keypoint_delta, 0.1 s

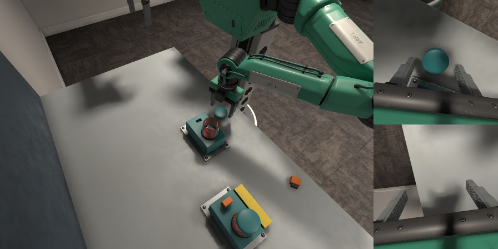R -170 360 747, 0 100 0, 60 0 -80, 110. L 138 580 486, 0 100 0, 73 0 -68, 75. Camera 621, 1 82 58, 100 -1 0

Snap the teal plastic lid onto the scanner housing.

R500500500500500500500500500 L500507500496500503503500497
